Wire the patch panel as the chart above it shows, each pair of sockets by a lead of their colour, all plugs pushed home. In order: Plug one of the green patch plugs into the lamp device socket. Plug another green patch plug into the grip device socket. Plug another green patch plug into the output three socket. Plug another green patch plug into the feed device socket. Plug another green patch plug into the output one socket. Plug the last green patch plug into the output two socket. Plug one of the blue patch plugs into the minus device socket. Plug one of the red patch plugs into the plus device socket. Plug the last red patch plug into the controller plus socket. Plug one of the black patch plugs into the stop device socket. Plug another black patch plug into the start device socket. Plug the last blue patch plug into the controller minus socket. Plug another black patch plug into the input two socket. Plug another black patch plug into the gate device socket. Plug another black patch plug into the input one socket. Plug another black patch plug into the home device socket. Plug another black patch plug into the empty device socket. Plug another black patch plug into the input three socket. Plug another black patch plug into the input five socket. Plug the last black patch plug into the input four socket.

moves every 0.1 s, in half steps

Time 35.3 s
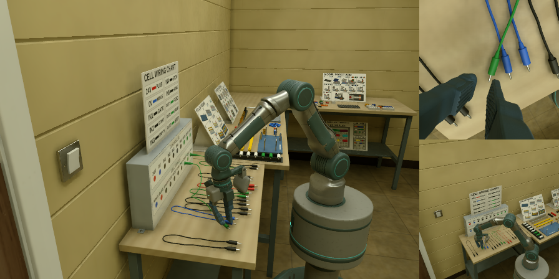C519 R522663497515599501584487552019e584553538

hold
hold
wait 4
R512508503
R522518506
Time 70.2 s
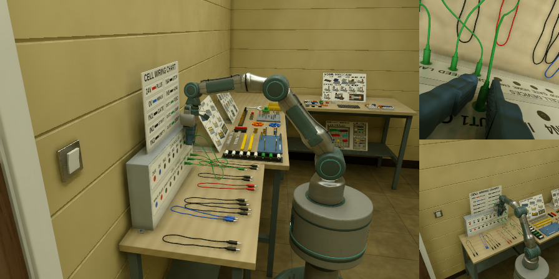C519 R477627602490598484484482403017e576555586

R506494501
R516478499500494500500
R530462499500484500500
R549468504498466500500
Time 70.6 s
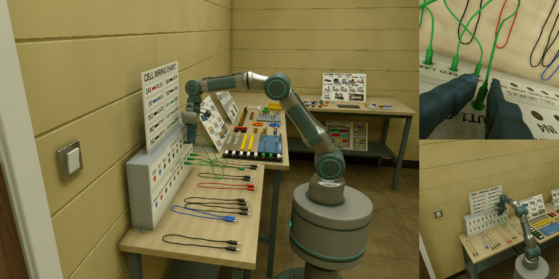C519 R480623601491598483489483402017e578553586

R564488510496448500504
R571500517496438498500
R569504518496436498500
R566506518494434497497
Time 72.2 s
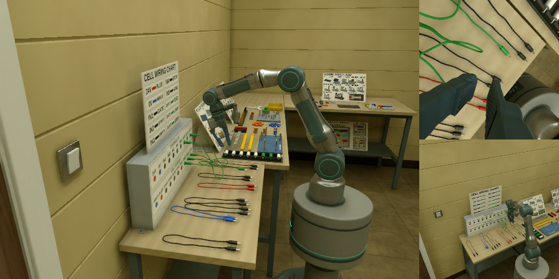C519 R527634617531595499593470520018e591545586

R535538521503434494500
R533542521503434497500
R532544521503436497500
R532550524505436496500
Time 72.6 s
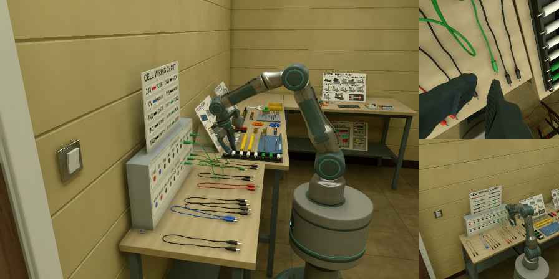C519 R534644621531594516572466560018e595543583

R532554528505436497500
R534560528504440499500
R532562528504448499500
R524556523503466501500
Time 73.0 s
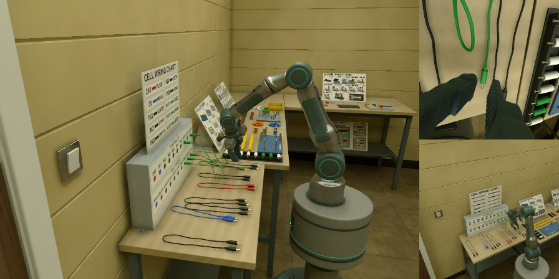C519 R541657628523592531538462584018e598541582

R514546515501484502500
R508526508
hold
hold
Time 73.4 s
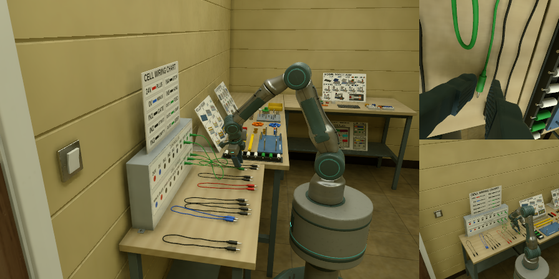C519 R543664630520592532532462587018e597542584

hold
R502508506500498500500
R504520509
R506526510500498500500
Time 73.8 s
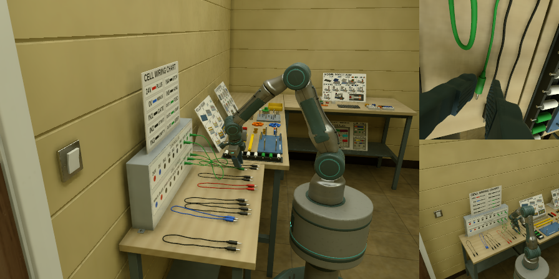C519 R543666631520592532532463587018e595543585

R506524509
R504522505
R502520499502500499495
R501516497
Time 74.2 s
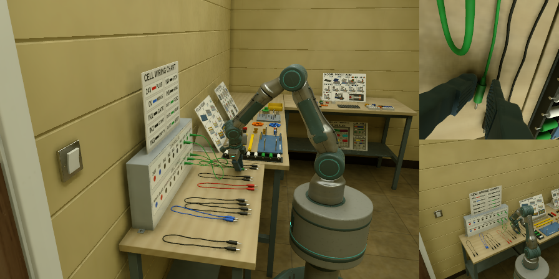C519 R543672632520592533531462587015e592544586

R502512499501500502495
R502510499
R502508499
R502508499
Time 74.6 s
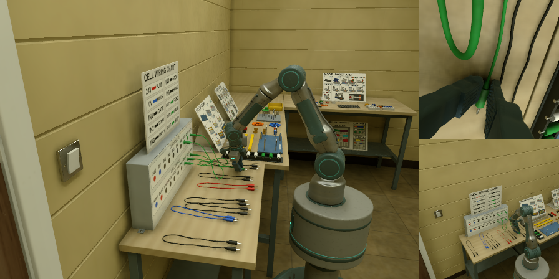C519 R543673632519592533532462587010e592545587

R502510499499498498497
R500512500
R500512500499500498495
hold
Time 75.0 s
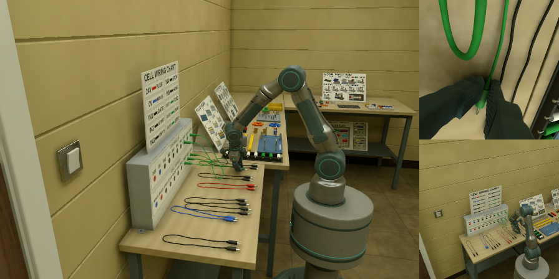C519 R543673632520592534531461587009e591545586

hold
R500510500
R500506500
R499494498
R499480496
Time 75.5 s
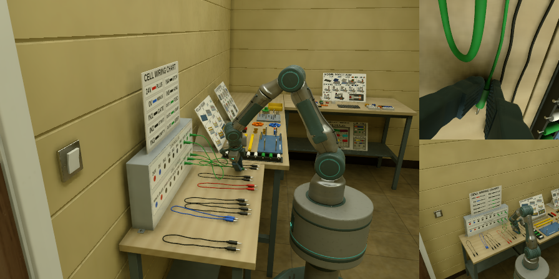C519 R543673632520592534531462587008e591545586

R502462493
R502452489
R501466491
hold
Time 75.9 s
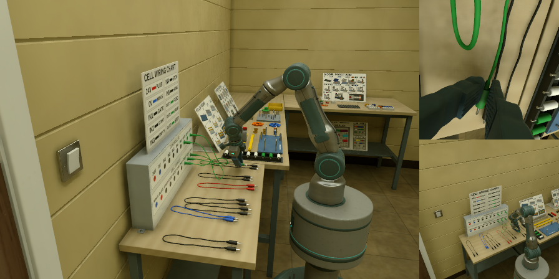C519 R543666631520592533531462587008e596542584

hold
hold
hold
R509478495499512503500
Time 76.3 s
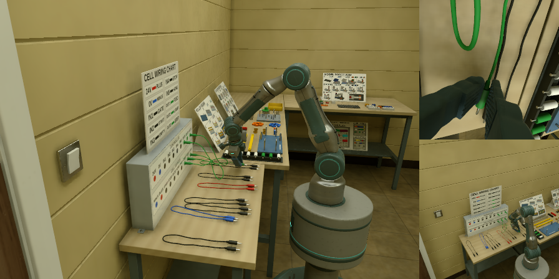C519 R543666631520592533531462587008e596542584

R516460492497526503500
R527450491493544505500
R530454492491558504500
R506454487491564505500
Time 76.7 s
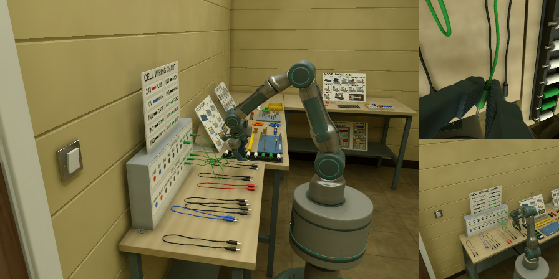C519 R547657629525594523557467575008e601540584

R476452483492566506500
R460454483493568507500
R459458488494568508500
R459462487495566509500
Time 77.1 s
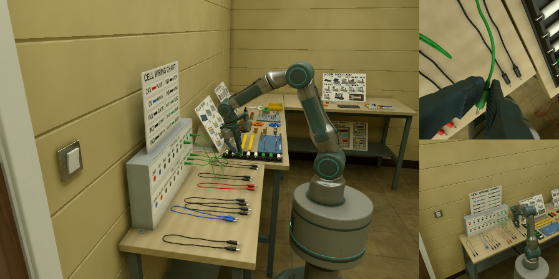C519 R540647626527596505588474539008e599541587

R458462486495566511500
R460464486499566512500
R460464485500566512500
R459466485500564510500
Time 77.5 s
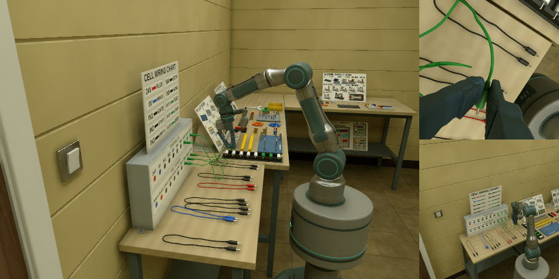C519 R530640623518598493598482493008e598542588

R457466488501564510500
R457468489502566510500
R458466489504566511500
R456464488507566510500
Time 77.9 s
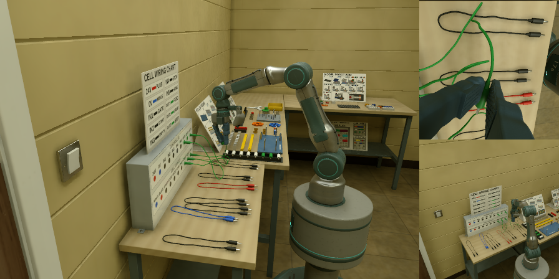C519 R521633621506599488584489447008e599542588

R456464488508566509500
R453466487508566506500
R451466488507566507500
R449466488510566507500
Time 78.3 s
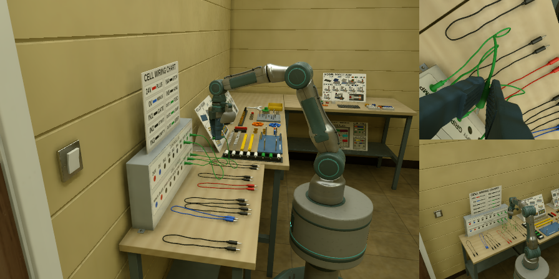C519 R510626619497600494549496413008e598542586

R448466487511566506500
R442478479509566504500
R437494473510564503500
R440514480508554501500
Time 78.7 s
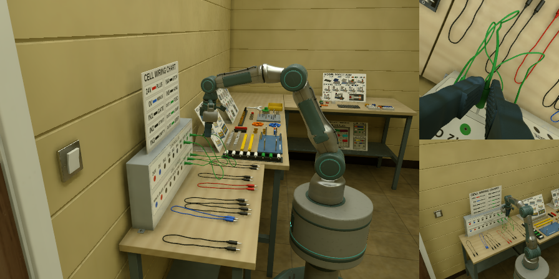C519 R498622615494600504502505400008e591544583

R448526489506540500500
R458522499504522502500
R468508502
R484500503
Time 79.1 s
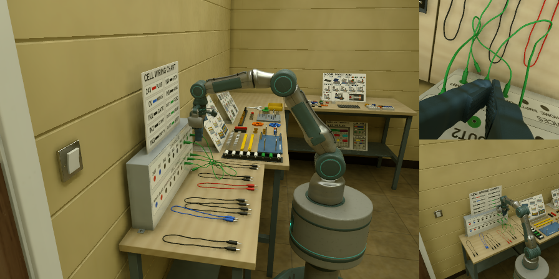C519 R488626614495600509483508402000e582549584

hold
hold
hold
hold
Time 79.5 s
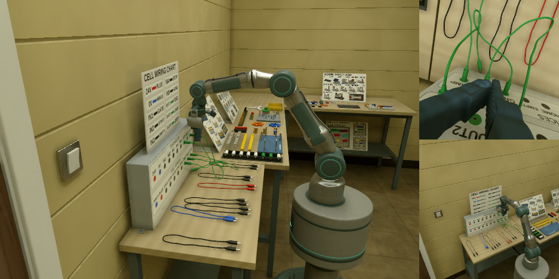C519 R487626614495599509483508402000e582550584

hold
hold
hold
hold
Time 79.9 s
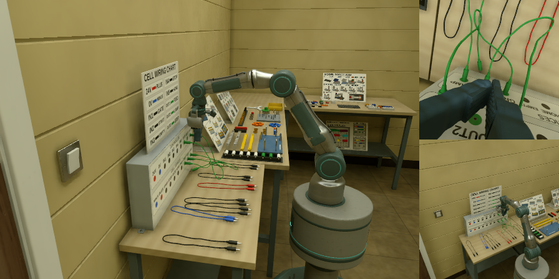C519 R487626615495599509483508402000e582550584

R528486495498500500500
R556476493496498503500
R581476498493496509500
R591492509490494514522
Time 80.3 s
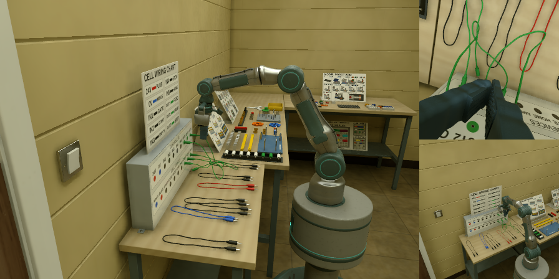C519 R497623614492599506484505401000e593544582

R591524522487494518500
R585552528485494518500
R577568530482492519500
R570574529483494520500
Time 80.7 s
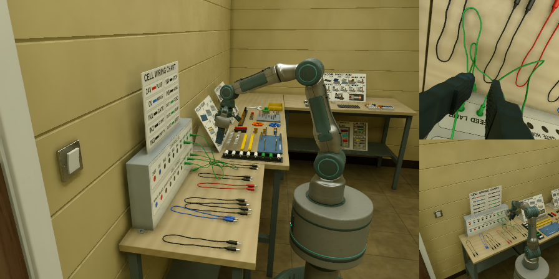C519 R515633619478597494490492401022e609537583

R568578526484496518500
R563578522486496516500
R547574518489496511500
R530568512493498509500
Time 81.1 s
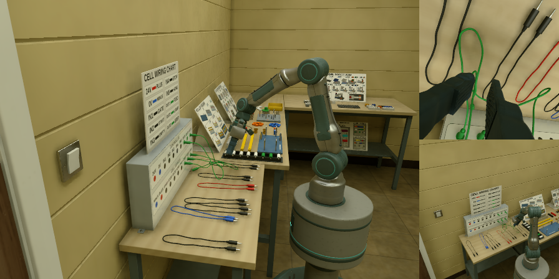C519 R527650624466593483495480402022e612537587

R509558505
R496544501
R494524497
R500506498500500500500
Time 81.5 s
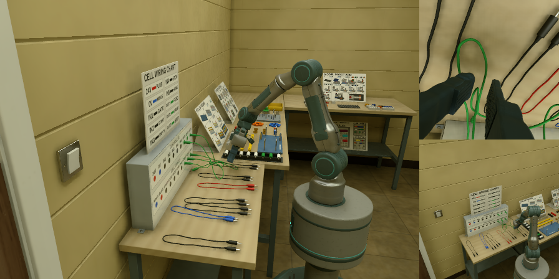C519 R527660625465592481495478403022e608540592

hold
hold
R500498498
hold
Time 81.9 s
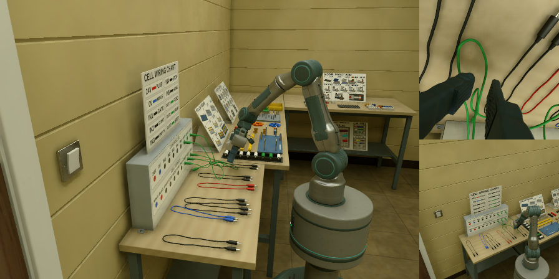C519 R528660625465592481495478403022e608540592

R499498496
hold
hold
hold
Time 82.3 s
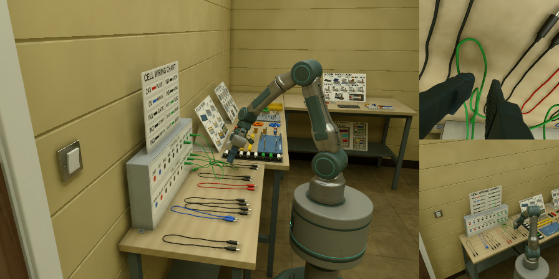C519 R527660625465592481495478403022e608540592

R502514498
R499530496
R499538494
R499534494
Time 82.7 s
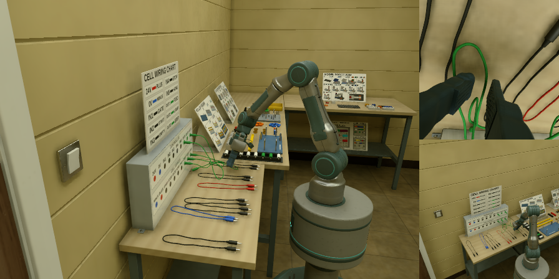C519 R527667624465592481495478403022e605541594

R499528494
R497518496500500500478
R500510500
R501502504
